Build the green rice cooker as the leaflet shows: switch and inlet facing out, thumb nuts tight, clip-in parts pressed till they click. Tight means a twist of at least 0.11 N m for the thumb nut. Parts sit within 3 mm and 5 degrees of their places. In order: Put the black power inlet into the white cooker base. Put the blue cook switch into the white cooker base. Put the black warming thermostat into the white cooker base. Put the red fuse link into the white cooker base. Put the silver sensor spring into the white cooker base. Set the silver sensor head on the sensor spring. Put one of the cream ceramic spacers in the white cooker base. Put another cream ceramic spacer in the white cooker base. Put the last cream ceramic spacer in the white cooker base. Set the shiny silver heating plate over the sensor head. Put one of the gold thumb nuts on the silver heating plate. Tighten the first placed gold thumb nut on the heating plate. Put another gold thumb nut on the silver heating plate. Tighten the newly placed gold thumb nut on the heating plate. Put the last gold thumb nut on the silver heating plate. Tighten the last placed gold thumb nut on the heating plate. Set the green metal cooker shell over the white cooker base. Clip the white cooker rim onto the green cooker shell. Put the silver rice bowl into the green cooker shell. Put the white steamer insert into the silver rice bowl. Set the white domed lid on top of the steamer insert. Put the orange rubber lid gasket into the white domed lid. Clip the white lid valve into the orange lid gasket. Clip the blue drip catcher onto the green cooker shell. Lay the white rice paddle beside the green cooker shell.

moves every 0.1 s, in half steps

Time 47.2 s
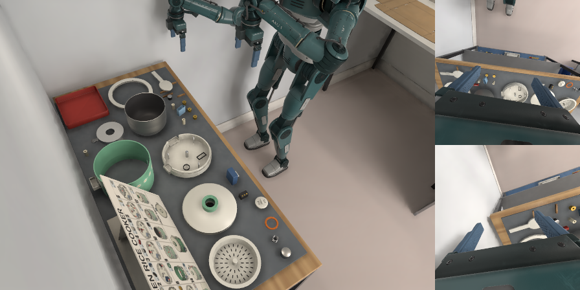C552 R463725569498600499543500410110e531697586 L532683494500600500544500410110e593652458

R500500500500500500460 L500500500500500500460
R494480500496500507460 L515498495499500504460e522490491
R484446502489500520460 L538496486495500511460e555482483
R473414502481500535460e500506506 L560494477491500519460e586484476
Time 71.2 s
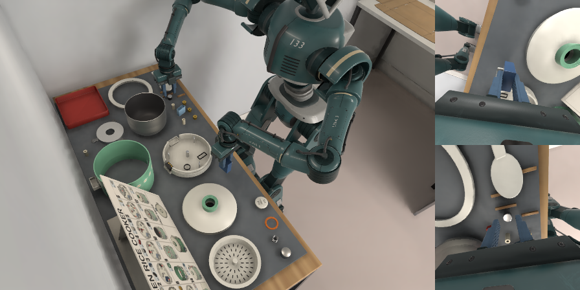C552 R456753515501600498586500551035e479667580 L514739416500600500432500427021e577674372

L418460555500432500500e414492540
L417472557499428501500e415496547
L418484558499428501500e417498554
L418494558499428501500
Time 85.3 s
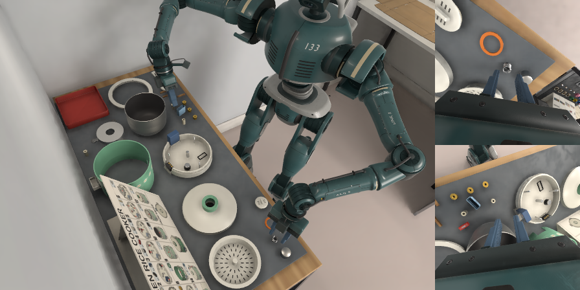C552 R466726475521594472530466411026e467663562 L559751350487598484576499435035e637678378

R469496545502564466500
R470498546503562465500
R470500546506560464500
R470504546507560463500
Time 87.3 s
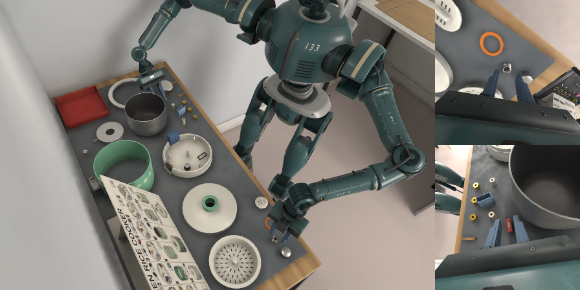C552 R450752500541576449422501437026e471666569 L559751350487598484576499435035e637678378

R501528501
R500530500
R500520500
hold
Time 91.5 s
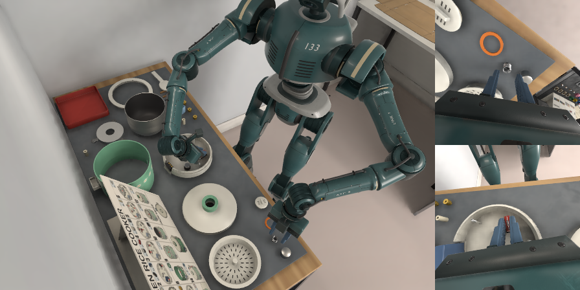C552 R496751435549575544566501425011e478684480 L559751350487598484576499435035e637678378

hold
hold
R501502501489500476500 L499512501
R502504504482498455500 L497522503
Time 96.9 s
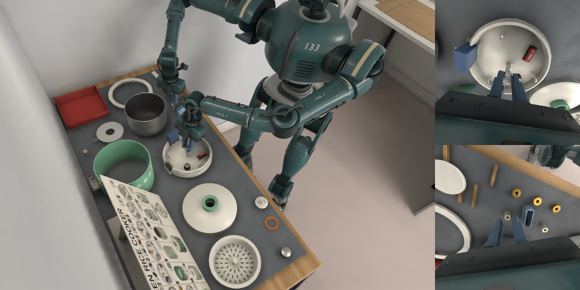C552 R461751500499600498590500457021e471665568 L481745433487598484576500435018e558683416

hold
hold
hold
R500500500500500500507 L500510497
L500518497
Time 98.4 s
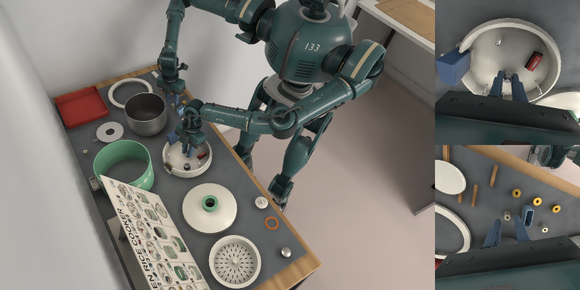C552 R461751500499600498590500457028e471665568 L480754432487598484576500435018e558687419

L499512499
hold
hold
L500502500500500500514
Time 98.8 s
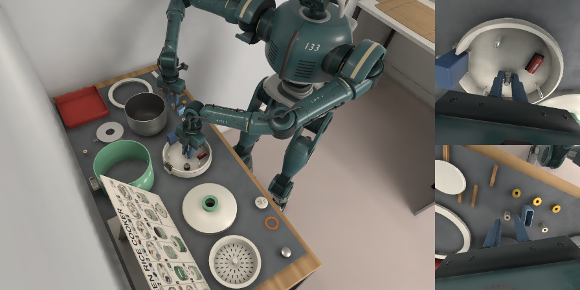C552 R461751500499600498590500457028e471665568 L480756432487598484576500435018e558688419

L500502500500500500512
hold
hold
L500494500
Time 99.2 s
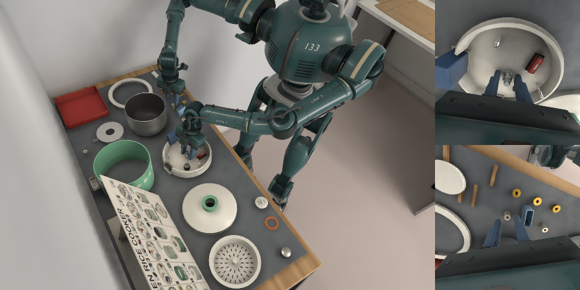C552 R461751500499600498590500457028e471665568 L480756432487598484576500435030e558688419

L500474500
L505452494
L525440474
L546440448e540470422
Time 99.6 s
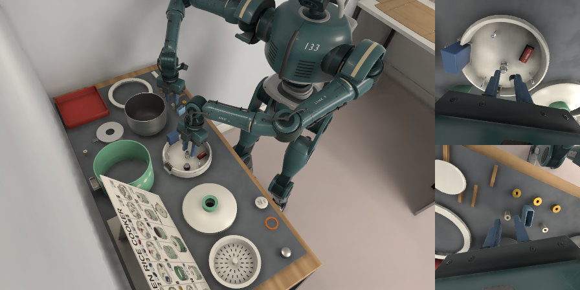C552 R461751500499600498590500457028e471665568 L484746429486598484576500435030e560685414

L571460421
L587484407
L594500399
L596504398e602496420
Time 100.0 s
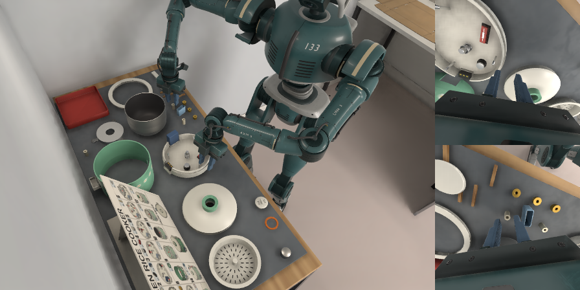C552 R461751500499600498590500457028e471665568 L501742409486598484576500435030e576683395

L596504398e602492432
L597504399e603492443
L596506401e603494454
L593508401e603490463
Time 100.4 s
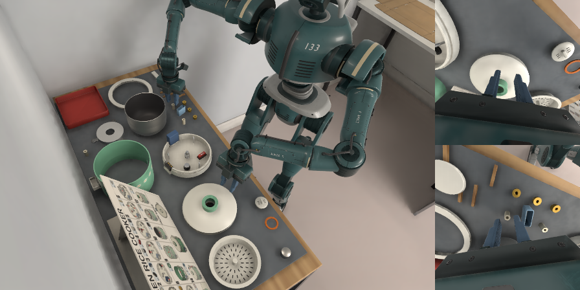C552 R461751500499600498590500457028e471665568 L521743388486598484576500435030e598681382

L593506401
L593506401
L591506399
L591504399
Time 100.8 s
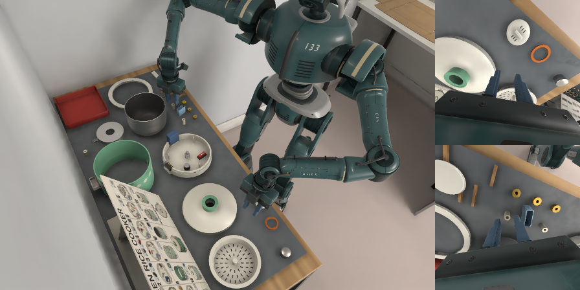C552 R461751500499600498590500457028e471665568 L540744367486598484576500435030e619679377

L593502398e583484499
L594502399e575480502
L592504402
L583510411
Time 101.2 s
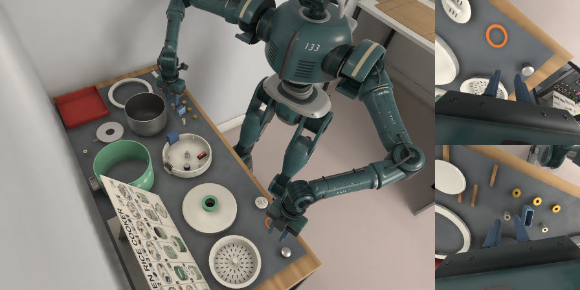C552 R461751500499600498590500457028e471665568 L559745346486598484576500435030e635676377

L563526433
L541538456
L519528480
hold
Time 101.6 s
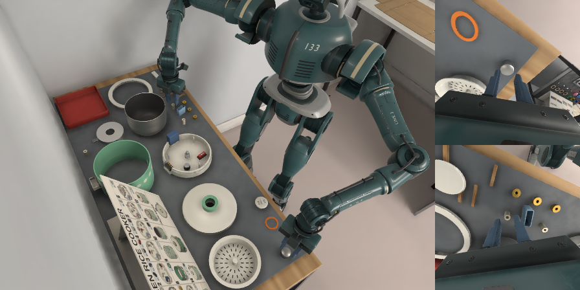C552 R461751500499600498590500457028e471665568 L566751338487598484576500435030e640678378

hold
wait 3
L497500500
hold
hold
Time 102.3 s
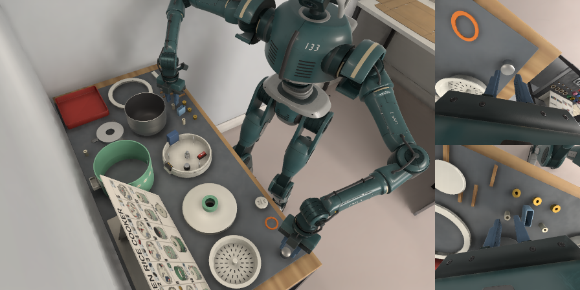C552 R461751500499600498590500457028e471665568 L566751338487598484576500435030e639678378

hold
L500510503499500499515
L502520507
L502526507500500500500
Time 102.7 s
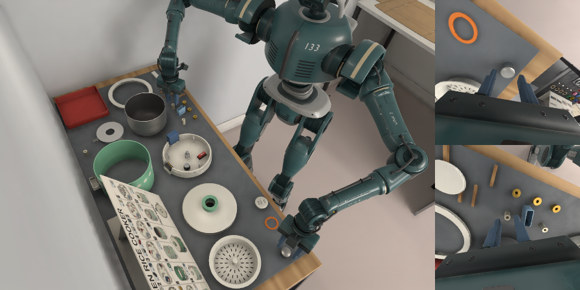C552 R461751500499600498590500457028e471665568 L566753339487598483576499435045e639678378

L500526503
L500524500
L500520500
L500512500
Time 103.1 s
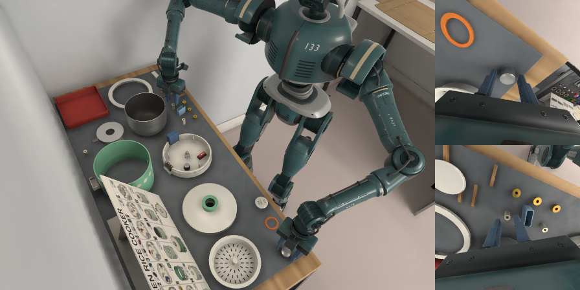C552 R461751500499600498590500457028e471665568 L566758339487598484576499435045e638680379

L500506500
hold
hold
L500500500500500500460
L500500500500500500460
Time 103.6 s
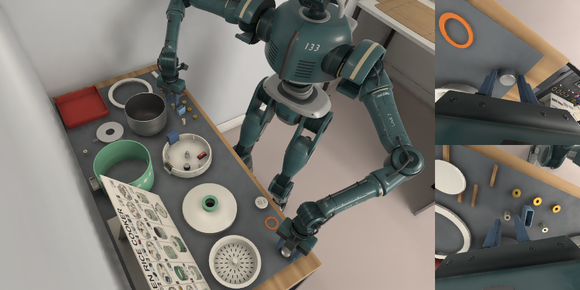C552 R461751500499600498590500457028e471665568 L566758339487598484576499435040e638681379

L500500500500500500460
hold
L500496500
L499478501
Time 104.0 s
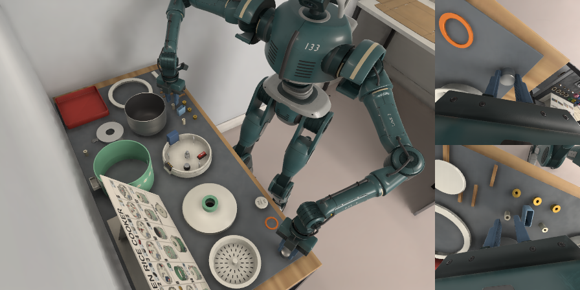C552 R461751500499600498590500457028e471665568 L566758339487598484576499435029e638681379

L495458506
L474458528e493480493
L451470553
L429480576
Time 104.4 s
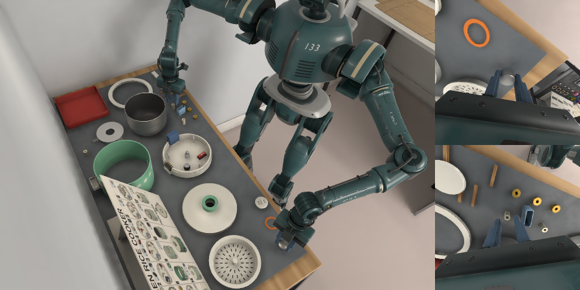C552 R461751500499600498590500457028e471665568 L561751345487598483576499435029e637678378

L418484588
L414486595
L413486596e429506497
L411486595e421504500
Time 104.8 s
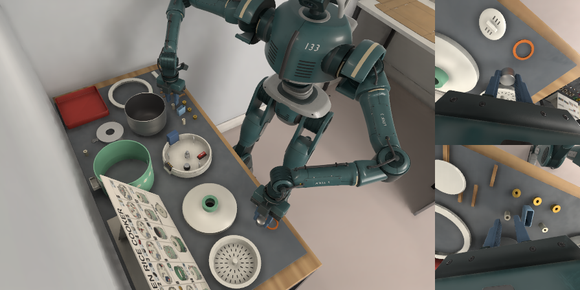C552 R461751500499600498590500457028e471665568 L544747364487598483576499435029e625680377

L411486592e412508506
L410486594e407508512
L410484594e403506519
L411484595e402506526
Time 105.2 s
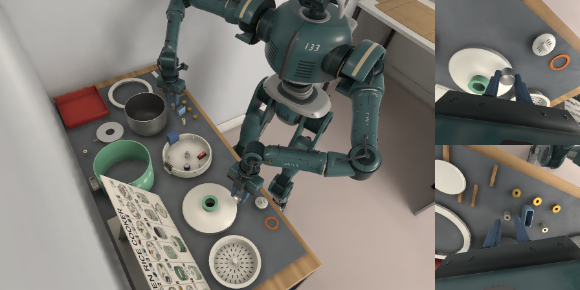C552 R461751500499600498590500457028e471665568 L525744384487598484576499435029e606681379

L411484595e401502533
L411484595
L413484593
L414486595
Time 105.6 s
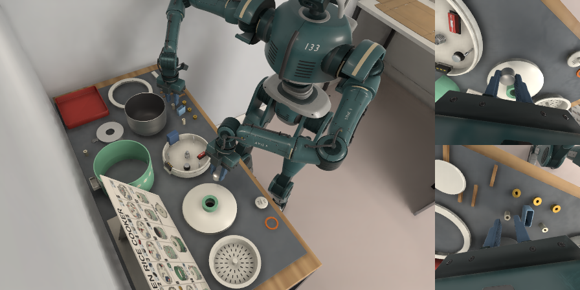C552 R461751500499600498590500457028e471665568 L507741403487598484576499435029e585682388

L413488596
L414492595e409494577
L418498590e418494582
L428506577e429496582
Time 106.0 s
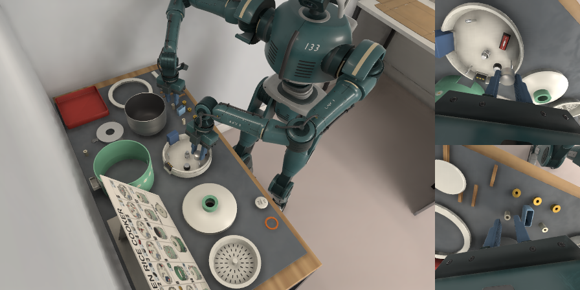C552 R461751500499600498590500457028e471665568 L489740423488598484576499435029e566681404

L443514564
L463524539
L481532518
L493524504
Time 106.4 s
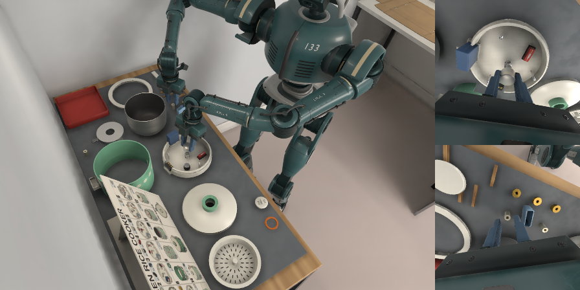C552 R461751500499600498590500457028e471665568 L481744433487598484576499435029e558682416

hold
hold
hold
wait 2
L500504497
